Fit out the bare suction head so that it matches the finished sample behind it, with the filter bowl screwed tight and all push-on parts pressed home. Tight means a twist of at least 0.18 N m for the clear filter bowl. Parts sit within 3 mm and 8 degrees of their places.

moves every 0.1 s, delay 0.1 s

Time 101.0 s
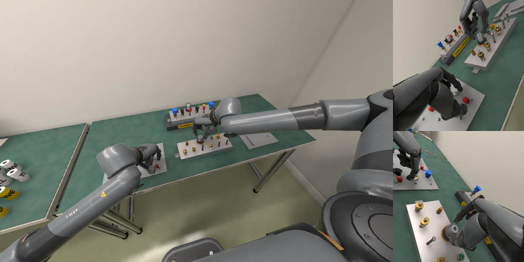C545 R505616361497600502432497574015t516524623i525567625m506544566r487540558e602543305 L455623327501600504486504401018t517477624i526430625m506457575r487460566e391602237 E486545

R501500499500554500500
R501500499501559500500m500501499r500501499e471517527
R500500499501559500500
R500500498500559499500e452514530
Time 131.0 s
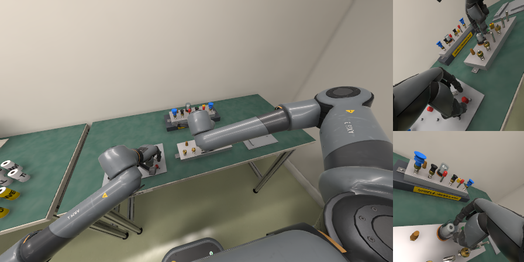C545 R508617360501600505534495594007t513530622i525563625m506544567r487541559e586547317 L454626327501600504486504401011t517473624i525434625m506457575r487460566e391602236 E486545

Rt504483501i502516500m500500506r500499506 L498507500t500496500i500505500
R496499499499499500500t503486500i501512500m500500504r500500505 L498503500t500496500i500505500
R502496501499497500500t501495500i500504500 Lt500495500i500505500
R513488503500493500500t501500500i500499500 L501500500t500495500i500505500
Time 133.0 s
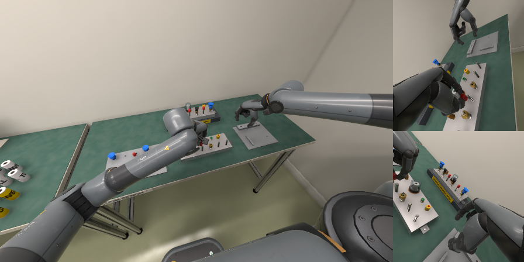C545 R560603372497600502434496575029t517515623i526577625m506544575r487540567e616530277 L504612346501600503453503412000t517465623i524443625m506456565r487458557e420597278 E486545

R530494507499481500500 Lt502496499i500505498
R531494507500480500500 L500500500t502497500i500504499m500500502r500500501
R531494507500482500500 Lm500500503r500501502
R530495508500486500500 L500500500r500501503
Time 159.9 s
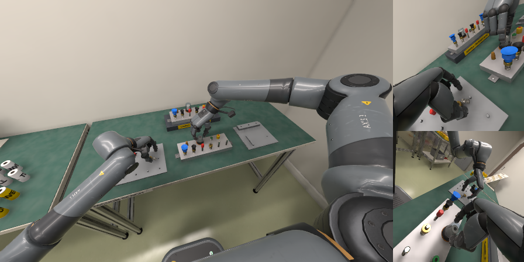C545 R503617361497600498406496465019t517520624i525568625m506544575r487540567e586540316 L449624338517599499500499400024t517482623i526426625m506456575r487460567e394603241 E486545

R500500500500511500500t501513498i499490497m500500497r500500497
R501500500500511500500t501511498i500494498
R500500500500512500500i500493498m500500497r500500497
R500500500500512500500m500500497r500500497e505492495
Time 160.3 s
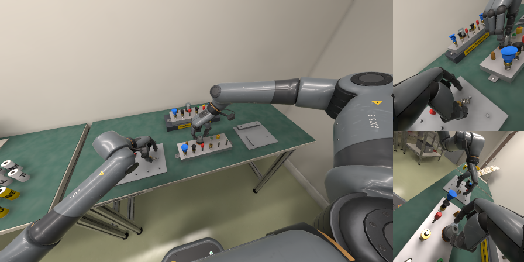C545 R503617361497600498402497481017t515523623i525567625m506544572r487540564e589538314 L449624338517599499500499400024t517482623i526426625m506456575r487460567e394603241 E486545

R500500500500512501500t503509499m500500497r500500497
R500500500500512501500t504510499i499492498m500500497r500500497
R500499500500511500500t505512498i499490497m500500497r500500497
R500499499500511500500t506514498i499488497m500500497
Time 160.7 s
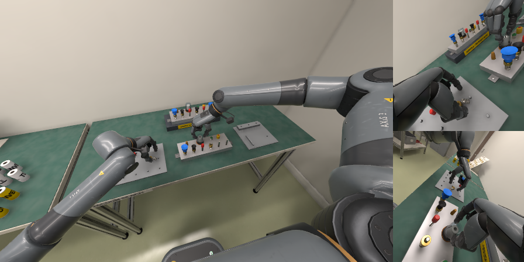C545 R504617361496600499400496498016t514523623i525566625m506544568r487540560e591534312 L449624338517599499500499400024t517482623i526426625m506456575r487460567e394603241 E486545

R500499499500511500500t506515497i499487496m500500497r500501497
R500499499501509500500t507517496i499485495m500500497
R500500499501506500500t508519495i499483494
R500499500500505500500m500501498r500501499e499494499
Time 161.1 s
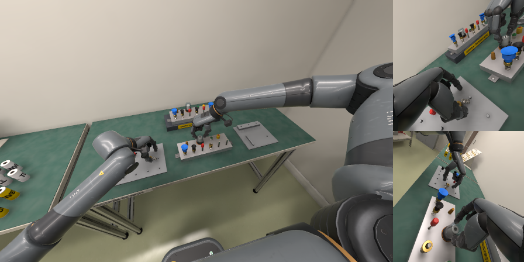C545 R504617361496600500401496511014t512524623i525565624m506544565r487541557e592532310 L449624338517599499500499400024t517482623i526426625m506456575r487460567e394603241 E486545

R500499500500505500500t510518496e499494499
R500500500501499500500r500501499e501502500
R500500500500497500500
hold
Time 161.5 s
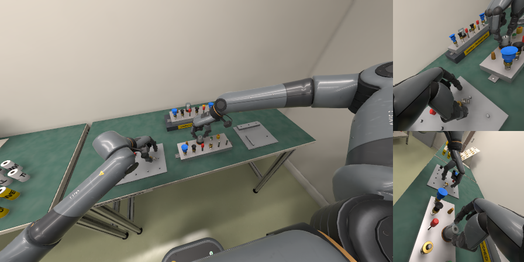C545 R504617361496600500401496510015t512524623i525565624m506545564r486542556e592532310 L449624338517599499500499400024t517482623i526426625m506456575r487460567e394603241 E486545

hold
Rt511518496
Li500499500
Lt500506501i501493501
Lt500516502i502483502
Lt500524500i502474499
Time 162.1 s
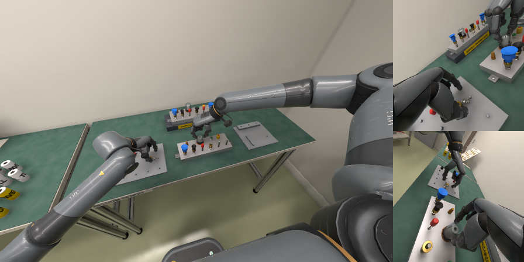C545 R504617361496600500401496510015t513524623i525565624m506545564r486543556e592532310 L449624338517599499500499400029t517484624i526422626m506456575r487460567e394603241 E486545

Rt512519495 Lt500525498i502476498
Lt500518497
hold
hold
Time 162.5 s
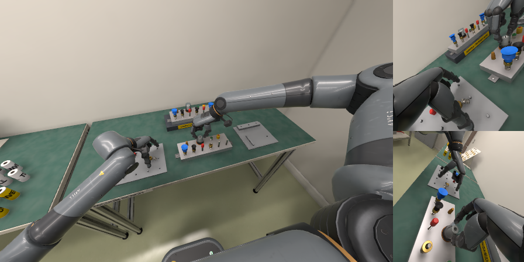C545 R504617361496600500401496510015t514524623i525566624m506545564r486543556e592532310 L449624338517599499500499400069t517511622i529396624m506456575r487460567e394603241 E486545

Li500499500
Rt510517496i498485495 Lt500499500i499503501
R500500499500499500500t505508499i499493498 L500503500t500494502i499511501
R500500499500497500500t500499500i500501500 L501507499t500488502i499512501
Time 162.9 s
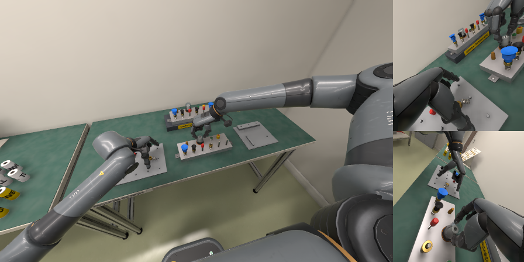C545 R504617361496600500401496510015t513524623i525566624m506545564r486543556e592532311 L449624338517599499500499400070t517512622i529397624m506456575r487460567e394603241 E486545

L501511499t500485500i499511499
Rt500498500i500502500 L500513499t500487497i499510494
R499499500t501498500i500502500 L500509499t500490492i499512487
R500497500t501496500i500504500 L500504500t500489486i499512485
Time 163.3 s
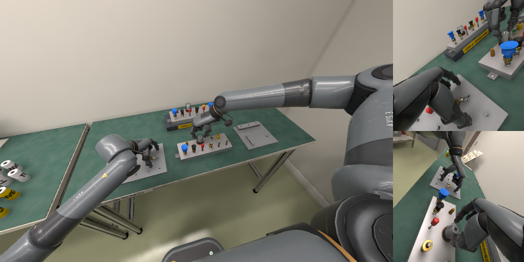C545 R504617361496600499400496507019t513521623i525568625m506545564r486543556e592533311 L449629338517599499499499400045t517496622i527413622m506456575r487460567e395605239 E486545

R505487501500501500500t503493500i501508500m500499505r500499504 Lt500488487i499510489
R512473503500503500500t503494500m500500506r500499505 Lt500489491i499510495
R525469505501506500500t503497500i501506500m500500506r500500507 L500499499t500490496i499510499
R540474506500507500500m500500506r500499506 Lt500490499i499505500
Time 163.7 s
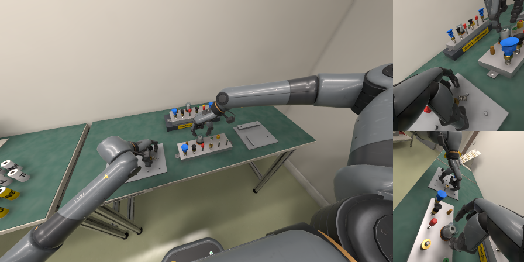C545 R507609361496600500401496510028t516515623i526575625m506544568r487542560e597530306 L449629338517598499499499400024t517482608i526427609m506456575r487460567e395605239 E486545

R550484509500508500500m500500505r500499505e523495474 Lt500491500i499505500
R553492511499508500500m500499504e521496474 Lt501501500i500502500
R553495511499508500500m500500502r500499502e518499477 Lt500506500i500501500
R553496510500508500500 Lt500501500i500502500
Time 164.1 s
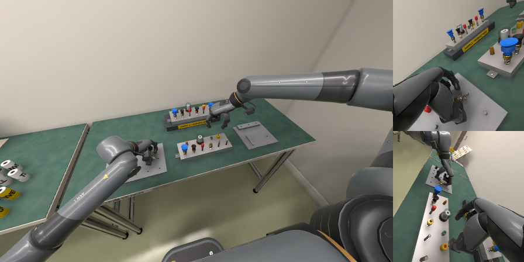C545 R528603365496600500403496522029t517515623i526577625m506544574r487541566e606528295 L449629338517599499500499400015t517475608i526433609m506456575r487460567e394605239 E486545

R553496511500508500500 Lt500497500
R552497512499508499500
R552497514500509499500 Lt500497500
R553496514500509500500 Lt500495498i499506498m500500498r500500499
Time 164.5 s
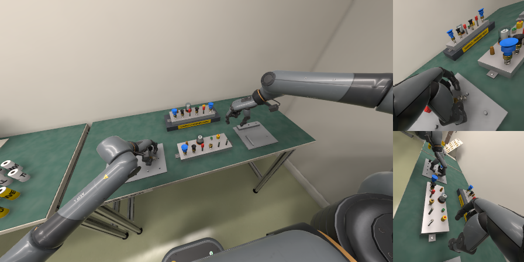C545 R551602371496600501406496534029t517515623i526577625m506544575r487540567e612529287 L449629338517599499500499400013t517475608i526435609m506456575r487460567e394605239 E486545

R552495512500508500500 Lt500498500i500501500m500501500r500500501
R550495511500507499500 Lt500497499i500503499m500500499r500500499
R544496510500506499500 Lt500500501i500497501m500500501r500500501
R538498508500505500500
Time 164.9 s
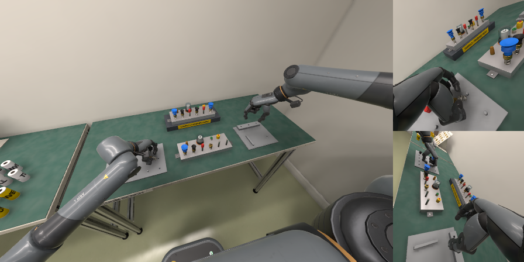C545 R573600376496600502411496545029t517515623i526577625m506544575r487540567e614530283 L449629338517599499500499400008t517471607i525438608m506456574r487460566e394605239 E486545

R524499505
Lt500501500
R500499500
hold
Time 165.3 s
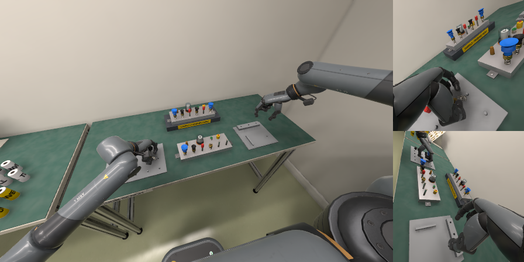C545 R581600377496600502412496548029t517515623i526577625m506544575r487540567e614530283 L449629338517599499500499400010t517472608i526435609m506456575r487460567e394605239 E486545

hold
L500504500
L501510501
R500500500 L501509501
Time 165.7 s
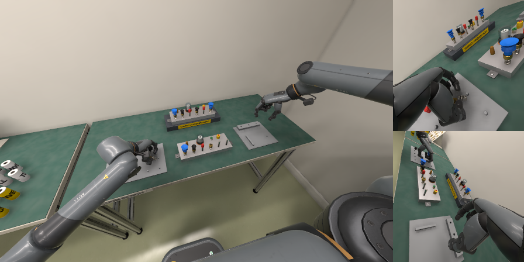C545 R581599377496600502412496548029t517515623i526577625m506544575r487540567e614530283 L449630338517599499500499400010t517472608i526435609m506456575r487460567e395605238 E486545

L500504500
hold
hold
hold
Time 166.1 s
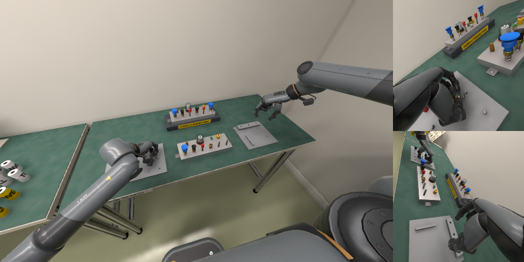C545 R581599378496600502412496548029t517515623i526577625m506544575r487540567e614530283 L449632338517599499500499400010t517472608i526435609m506456575r487460567e395605238 E486545

L500502500
L500504500
L500506500
hold
L500500500
